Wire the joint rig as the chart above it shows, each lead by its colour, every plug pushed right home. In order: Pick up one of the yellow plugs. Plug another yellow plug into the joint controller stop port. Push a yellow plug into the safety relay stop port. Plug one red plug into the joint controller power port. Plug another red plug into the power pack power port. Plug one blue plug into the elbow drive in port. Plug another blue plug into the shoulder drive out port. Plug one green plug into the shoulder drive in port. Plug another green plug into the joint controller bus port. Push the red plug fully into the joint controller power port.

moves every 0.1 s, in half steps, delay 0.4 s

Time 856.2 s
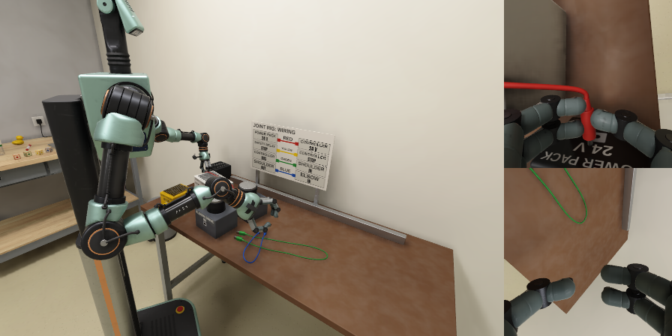C522 R522620426577561517548425546023t500480629i512519631m488520631e411599374 L428661615511595472438529573004t500511630i512490632m488490631e374580572

hold
L498500498
L498498498
hold
hold
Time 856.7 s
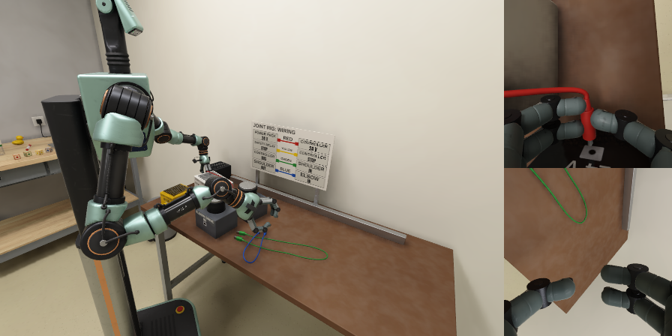C522 R522620426577561517548425546023t500480629i512519631m488520631e411599374 L428667615511595472438529573004t500511630i512490632m488490631e379581571

hold
hold
L500496500
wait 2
L502498502500502502500
L504498506498502502500
L506498506498502502500
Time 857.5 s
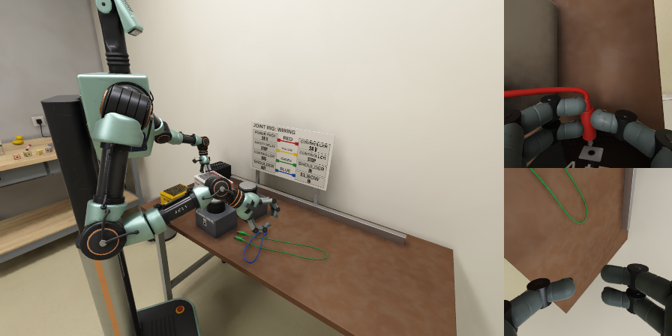C522 R522620426578561517548425546023t500480629i512519631m488520631e411599374 L428667615511595472438528573004t500511630i512490632m488490631e379581571

L504500502
L502498502
L502496504
hold
L504498502
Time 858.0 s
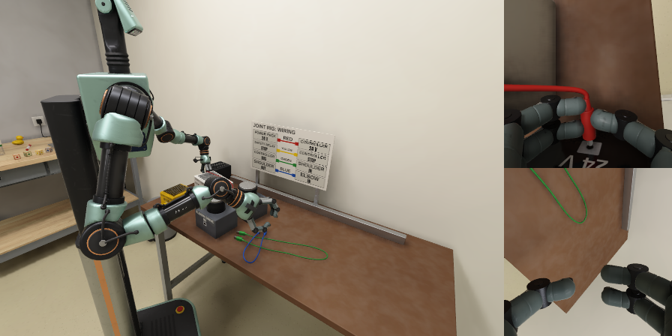C522 R522620426578561517548425546023t500480629i512519631m488520631e411599374 L429667616510595471438528573004t500511630i512490632m488490631e384580572

L504498504
hold
hold
hold
L506498506506496496500
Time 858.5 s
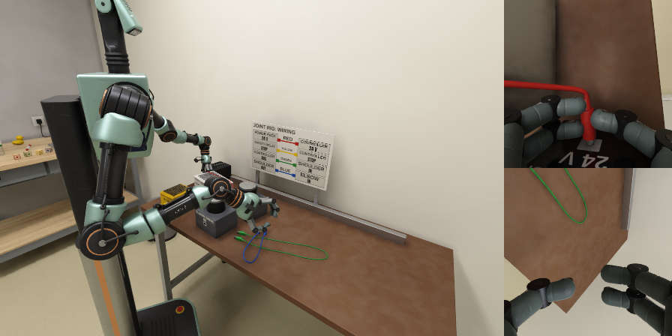C522 R522620426578561517548425546023t500480629i512519631m488520631e411599374 L430667617509595471438528574004t500511630i512490632m488490631e386579572

L508500508510494491500
L511498509
L511496511
L515494513
L515494515
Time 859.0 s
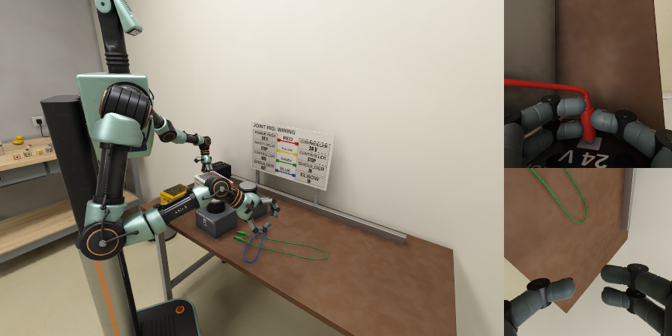C522 R522620426578561517548425546023t500480629i512519631m488520631e411599374 L430667617511596473437528573004t500511630i512490632m488490631e385580572

L515494513502498498500
hold
hold
L506496504
L502498500
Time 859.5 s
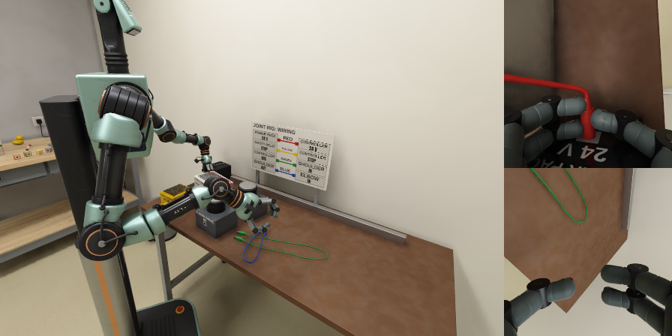C522 R522620426578561517548425546023t500480629i512519631m488520631e411599374 L431667619513596474437528573004t500511630i512490632m488490631e385580572

L498498494
L493498490
L493498490
hold
hold
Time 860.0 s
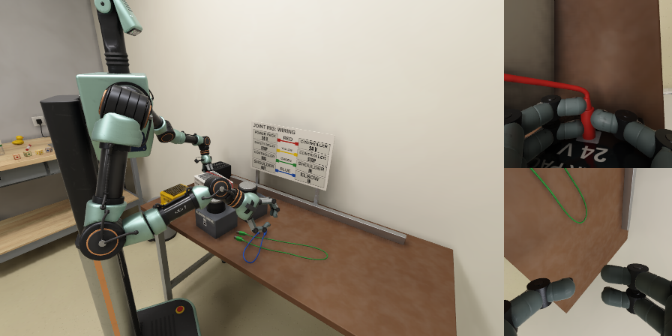C522 R522620426578561517548425546023t500480629i512519631m488520631e411599374 L431667619513596475437527572004t500511630i512490632m488490631e384580572

L498500494t500485488i500515490m500514491
L500500496t500494494i500505494m500505495
L500498498t500505500i500494498m500495499
Lt500509501i500490499m500491500
Lt500509501i500490500m500490500
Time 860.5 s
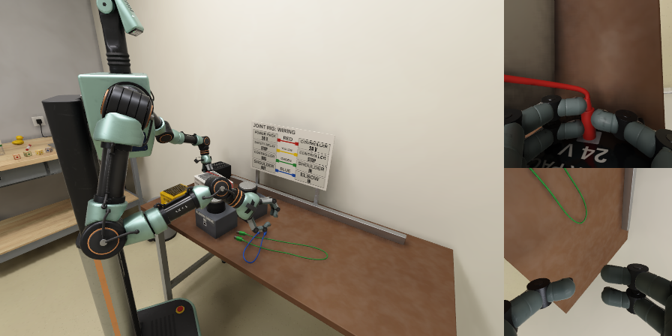C522 R522620426578561517548425546023t500480629i512519631m488520631e411599374 L431667618514596475437528572004t500511630i512491632m488490631e381581571

L500494498i500494501m500494501
L498478494502502498500t500502499m500498500
L494462492506504498500
L495448490514510493500t500499500
L503438490521516489500
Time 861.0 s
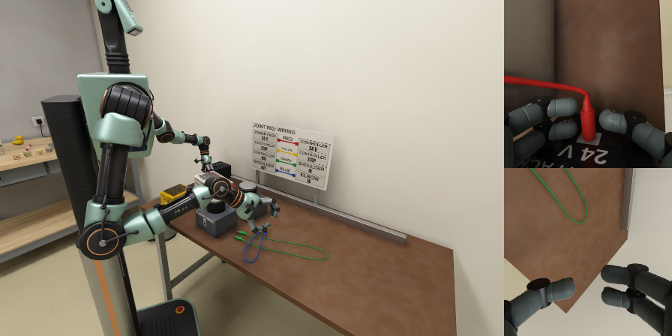C522 R522620426578561517548425546023t500480629i512519631m488520631e411599374 L431667618514596475437528572021t500520630i512482630m488482630e382580571

L509436487531524486500
L513438485539528484500
L515436483547534484500
L515434481551536485500
L517434479553538487500
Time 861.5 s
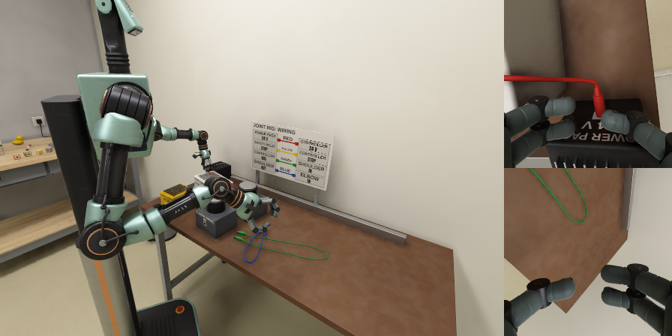C522 R522620426578561517548425546023t500480629i512519631m488520631e411599374 L431655617517598487446521581022t500520630i512481631m488481631e367579572

L517440479554536491500
L517446479554532495500
L517452481552530497500
L515458483552528499500
L515460485554526503500
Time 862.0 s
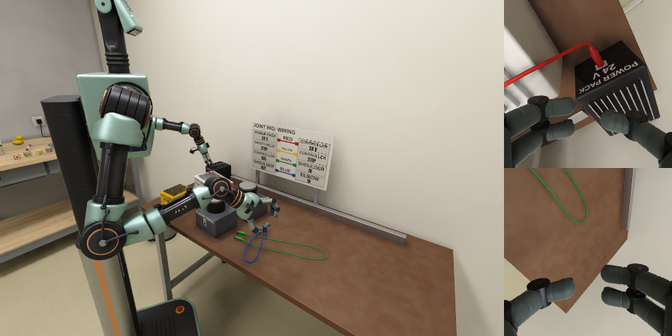C522 R522620426578561517548425546023t500480629i512519631m488520631e411599374 L436638614532592524476483596022t500520630i512481631m488481631e345564577

L513464485552524505500
L511466487548520505500
L508466492538512504500
L506466494526508503500
L502478496514504501500
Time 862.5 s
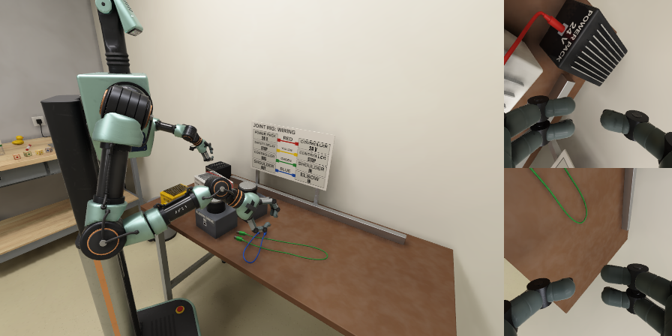C522 R522620426577561517548425546023t500480629i512519631m488520631e411599374 L441626610543571556501438578022t500520630i512481631m488481631e339562575

L500490498
hold
hold
hold
hold
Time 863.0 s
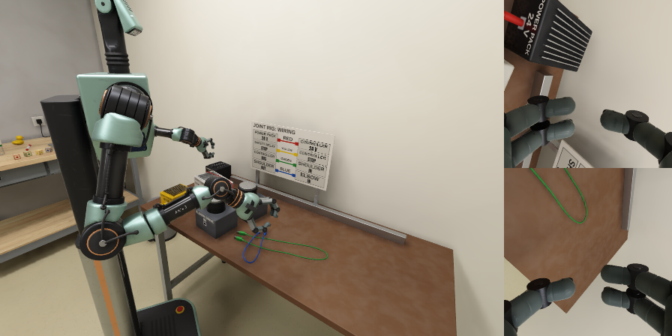C522 R522620426578561517548425546023t500480629i512519631m488520631e411599374 L443618608547556568510420559022t500520630i512481631m488481631e337570567

B500498500
B500492501
B501483502
B501473503
B501463504
B501455505
B502448505
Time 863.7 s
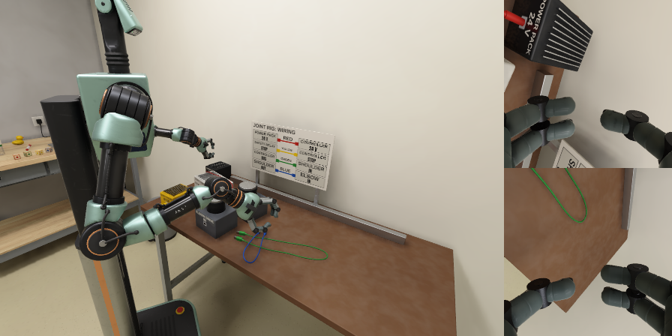C522 R523619425578561517548425546023t500480629i512519631m488520631e411599373 L443619607547557568510420560022t500520630i512481631m488481631e338570566

B502442506
B502439507
B503434507
B503431507
B502433507
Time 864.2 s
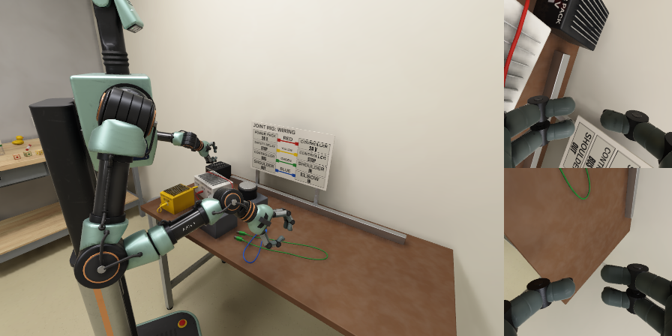C522 R533620405577561519547425547023t500480629i512519631m488520631e422598353 L451618586546556569509420560022t500520630i512481631m488481631e345571545

B502434507
B503436507
B502440506
B502445505
B502451505
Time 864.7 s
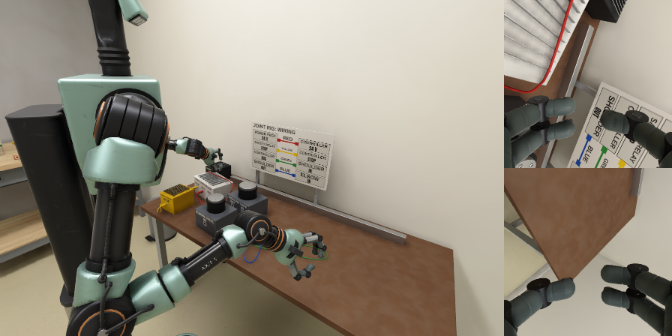C522 R551620376577561521546425548023t500480629i512519631m488520631e440599322 L463618554544556570507420560022t500520630i512481631m488481631e358570512

B502458505
B501466504
B501475503
B500485501
hold
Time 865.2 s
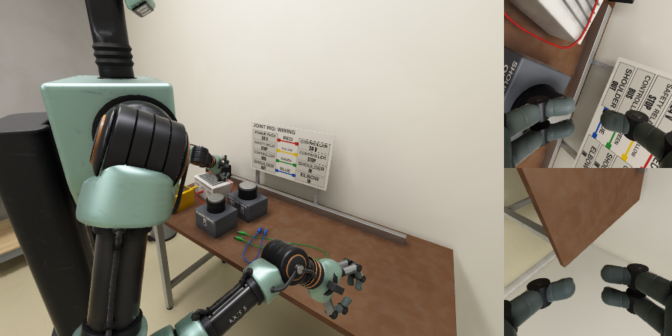C522 R565620352576561523545425549023t500480629i512519631m488520631e456599295 L474618529542556571506420560022t500520630i512481631m488481631e370570483

hold
hold
hold
hold
hold
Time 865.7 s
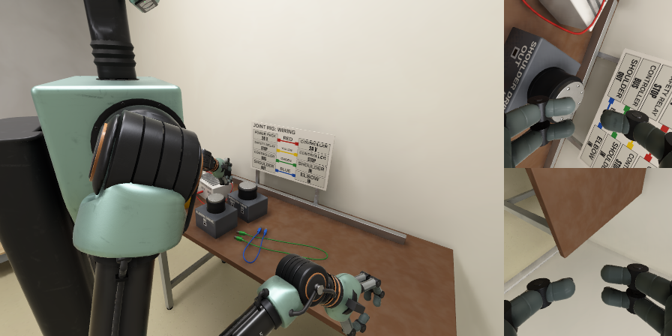C522 R570620344576561523545425549023t500480629i512519631m488520631e462599285 L477618520542556571506420560022t500520630i512481631m488481631e375570472

hold
hold
hold
Lt500501500m500500501
Lt500508507i500493507m500493507
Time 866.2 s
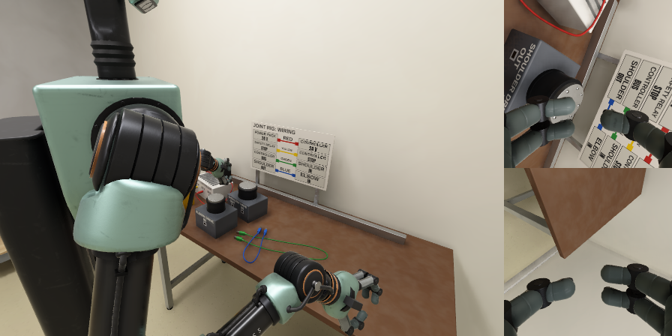C522 R570620345576561523545425549023t500480629i512519631m488520631e462599285 L477618521542556571506420560022t500520630i512481631m488481631e374570472

Lt500523516i500475516m500475516
Lt500540516i500462516m500462516
Lt500542509i500458509m500458509
Lt500531501
Lt500518498i500483498m500483498
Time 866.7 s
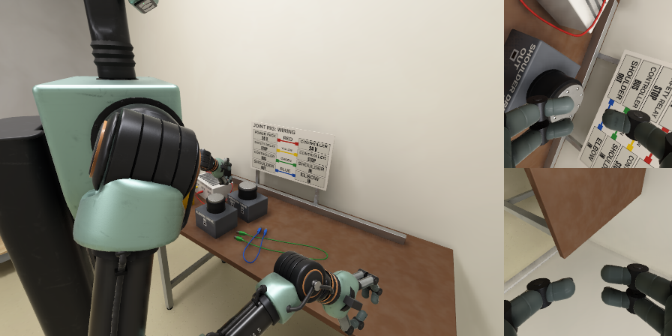C522 R569620345576561523545425549023t500480629i512519631m488520631e462599285 L477619521542556571506420560030t500524634i512477635m488477635e375570472

Li500491498m500491498
hold
hold
L500504498496498498500t500495500i500505500m500505500
L500512498490494495500t500488500i500512500m500512500
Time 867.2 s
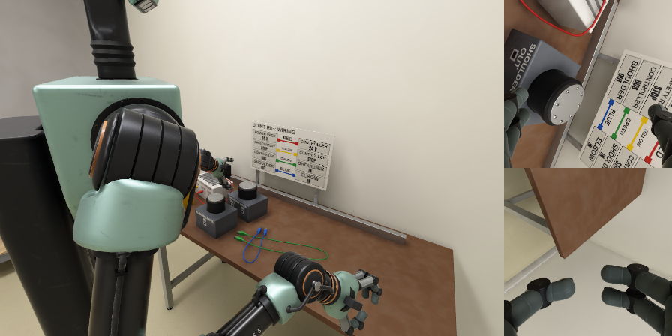C522 R570620345576561523545425549023t500480629i512519631m488520631e462599285 L477618521542556571506420560126t500573646i512430648m488430648e375570472

L500514498485492491500t500489500i500512500m500512500
L502512498479490489500t500490499i500511499m500511499
L502510500477488489500t500493499i500511499m500511499
L502512500477486489500t500494500i500511500m500511500
L502514500477484489500t500495500i500512500m500512500
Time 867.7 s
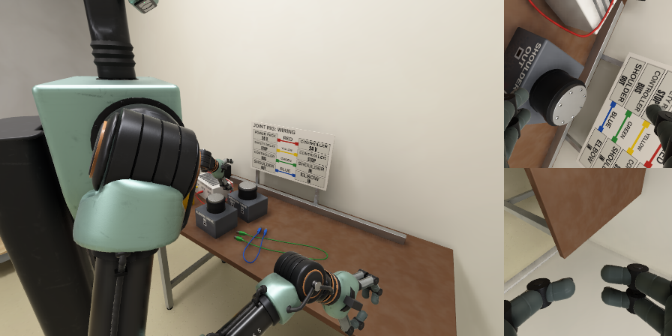C522 R570620345576561523545425549023t500480629i512519631m488520631e462599285 L477621521541559569502423564114t500567646i512435647m488435647e375571471

L502514498477484489500t500494500i500513500m500513500
L500514498477486489500t500492500i500512500m500512500
L500516498477486489500t500491500i500512500m500512500
L502516500478484491500t500491500i500512500m500512500
L502518500478484491500t500491500i500512500m500512500
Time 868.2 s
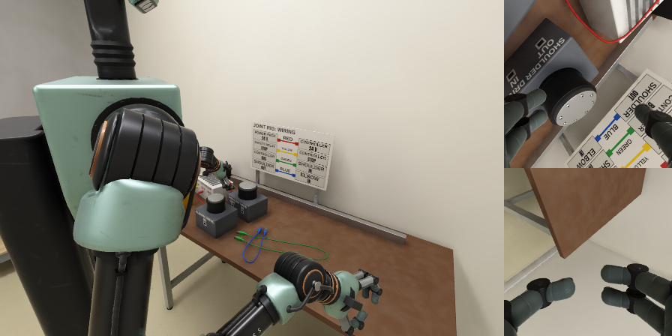C522 R570620345576561523545425549023t500480629i512519631m488520631e462599285 L478625521540568561485439578087t500556646i512452647m488452647e377570474

L502518498478484491500t500491500i500512500m500512500
L502518498480484493500t500490500i500512500m500512500
L502520498478482493500t500488500i500506500m500505500
L500522500478482493500t500488500i500505500m500505500
L500522500480482493500t500488500i500504500m500504500
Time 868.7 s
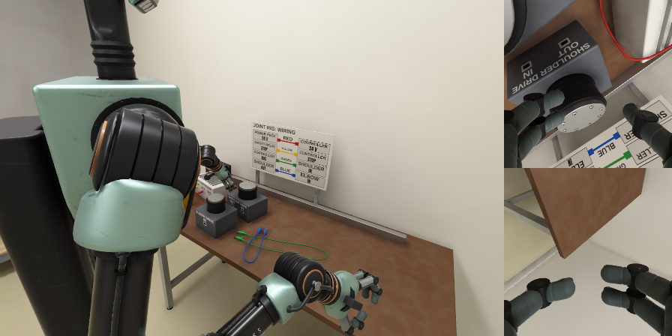C522 R570620345576561523545425549023t500480629i512519631m488520631e462599285 L478630521538577551468459585056t500543646i512470647m488470647e379571475

L502524498480482493500t500494500i500501500m500501500
L502524498478482495500t500493498i500507498m500507498
L502524500478480495500t500496500i500501500m500501500
L502526500480482495500t500493498i500505499m500505499
L500530498482484497500t500485495i500510497m500510497
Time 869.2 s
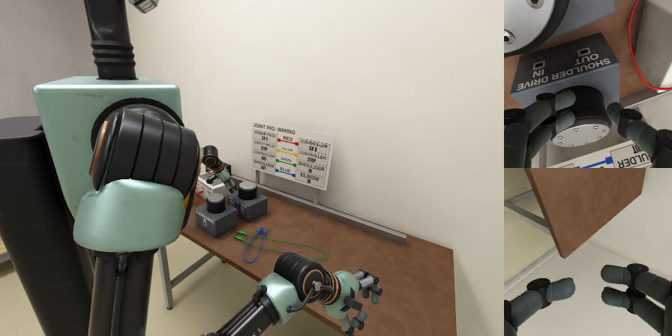C522 R570620345576561523545425549023t500480629i512519631m488520631e462599285 L479637521535584541452479585029t500526646i512480647m488480647e383575474

L500530498486486499500t500499500i500501500m500501500
L500530498490490499500t500503502i500495501m500496501
L500522498i500493502m500493502
L498514498
hold
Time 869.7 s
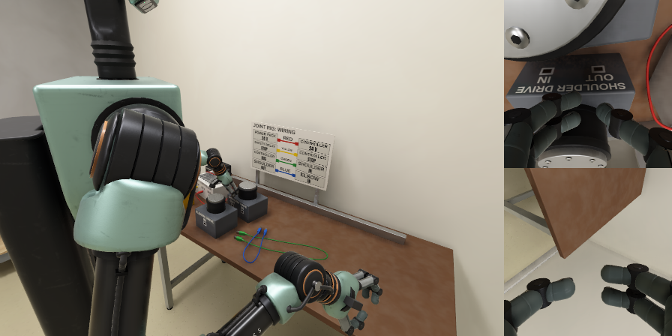C522 R570620345576561523545425549023t500480629i512519631m488520631e462599285 L479645521533590530437497578009t500514642i512488644m488488644e388580472

hold
hold
L504498502500498500500
L510496505
L514496507
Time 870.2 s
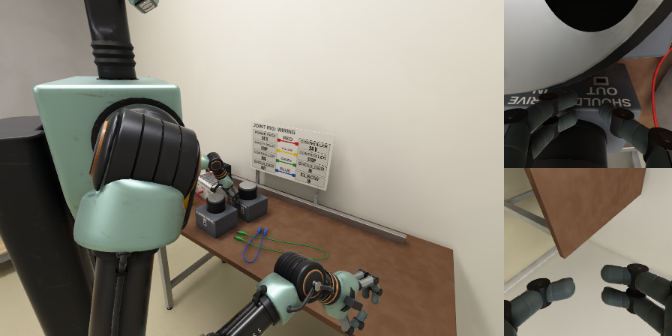C522 R570620345576561523545425549023t500480629i512519631m488520631e462599285 L480650521532591528435500576021t500520645i512482646m488482646e391584469

L513498509
L517498513
L517500515
L519502517t500501501
L525502523m500499501
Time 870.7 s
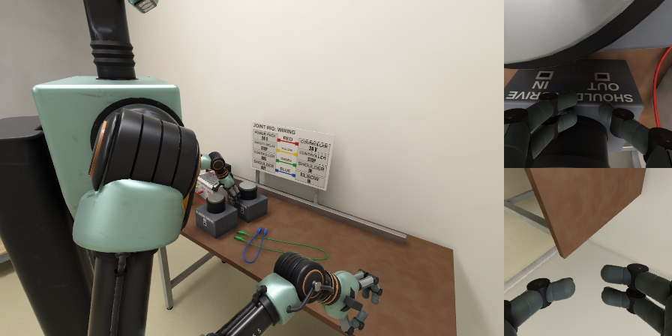C522 R569620345576561523545425549023t500480629i512519631m488520631e462599285 L481650522532591528434500575021t500519645i512482646m488481646e393585469

L529502526t500502501
L536502532
L538502534m500498502
L540502536m500497503
Lm500495504
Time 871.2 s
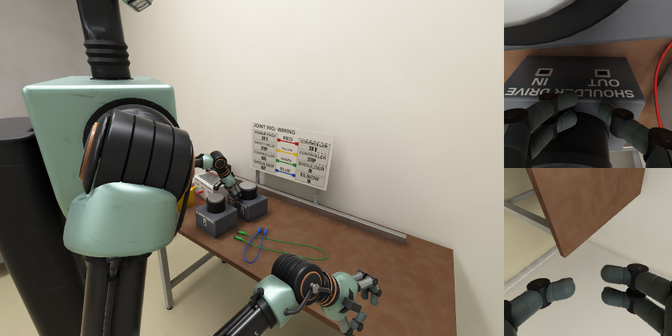C522 R568619344576560523544425549023t500480629i512519631m488520631e462599285 L482649523530591527435499576020t500519645i512482646m488482645e397586469

L532504528i500499501m500493505
Lt500502501m500491505
Li500498501m500490505
Lt500502501i500498501m500488505
Lm500487505
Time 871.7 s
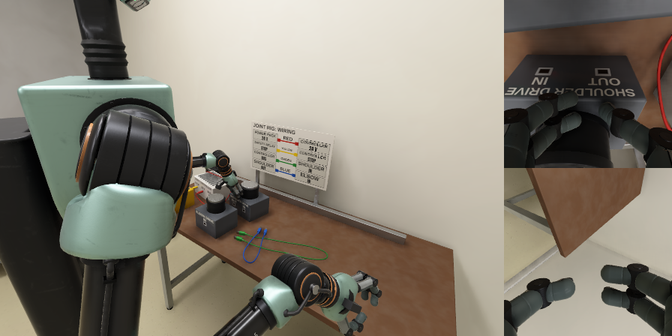C522 R568619344576560523544425549023t500480629i512519631m488520631e463599285 L485649525530592527435499576018t500520645i512482646m488486644e402588469

Li500498501m500485505
Lm500484505
Lm500483505
L521502515i500498501m500482505
L523502517t500503501m500481505
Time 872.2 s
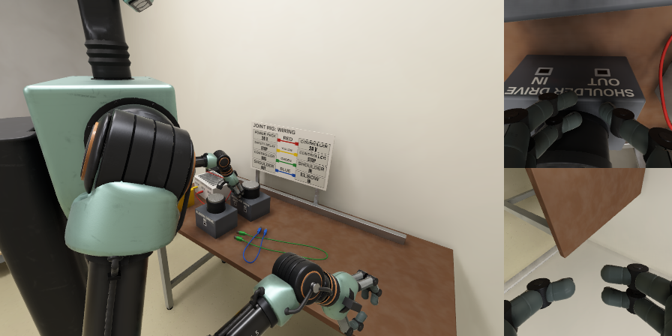C522 R569619344576560523545425549023t500480629i512519631m488520631e463599285 L486649526531591527435499576019t500520645i512481646m488487645e402588469

L527502519m500480505
L529502523m500479505
L531502524i500499501
Lm500479506
Lm500479505
L529502517i500501500m500479505
Lm500479505
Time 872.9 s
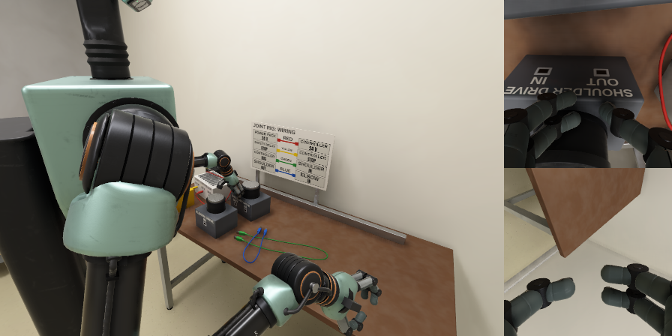C522 R568619344576560523544425549023t500480629i512519631m488520631e462599285 L486649527530591527435499576021t500520646i512480647m488485645e403588470

L525502513i500502500m500478505
hold
hold
L510502499i500502499m500478505
L497502490
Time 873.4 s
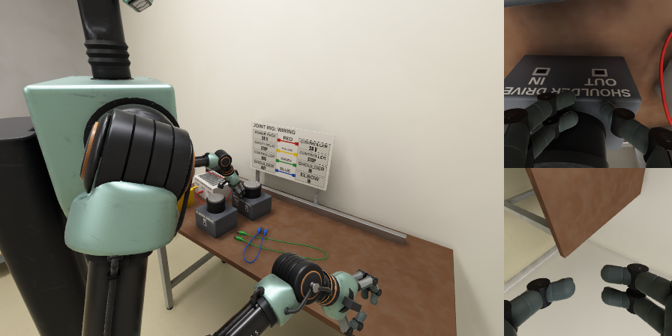C522 R569619344576560523544425549023t500480629i512519631m488520631e462599285 L487649528531591527435499576022t500521646i512479647m488482646e404588470

L491504484t500501500i500501499m500480503
L487504483t500499500m500498500
L485504485i500499500m500514497
L489500491t500497500m500518496
Lt500498499m500517495
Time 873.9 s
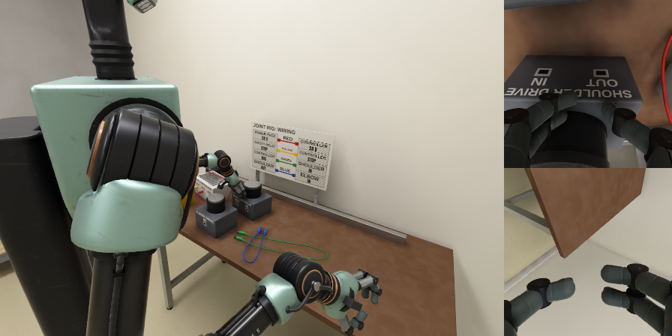C522 R569619345576561523545425549023t500480629i512519631m488520631e462599285 L487649527532591528435500576029t500522646i512481647m488470650e402587470

Lm500508497
Lm500503499
Lm500500501
L500482496
L502454494502498498500
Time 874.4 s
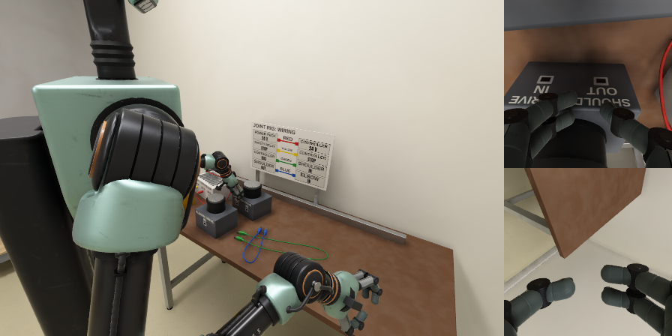C522 R569620345576561523545425549023t500480629i512519631m488520631e462599285 L485650525532591528434500575022t500521646i512481646m488480646e398587469

L515442479508492492500
L538452454515482481500
L558468431511476473500
L572484416495472472500
L574506420475474483500
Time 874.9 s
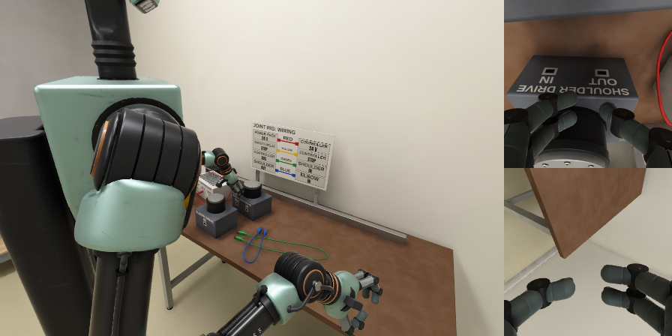C522 R570620345576561523545425549023t500480629i512519631m488520631e462599285 L486644525533590530433500575022t500520645i512481646m488481647e397585471

L570530428460478496500
L563552439450480509500
L550566451447484521500
L538570464451490527500
L525572475461494526500
